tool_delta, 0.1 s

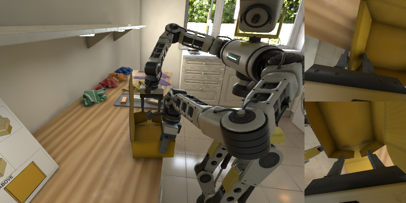R 3 404 820, -1 100 -1, -100 -1 -4, 70. L 49 443 580, -20 98 -1, -4 0 100, 39. Base. Camera 487, 1 40 92, 100 -2 0

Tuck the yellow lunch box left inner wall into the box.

R500498507500500500501 L502493505500500500484 B500500500
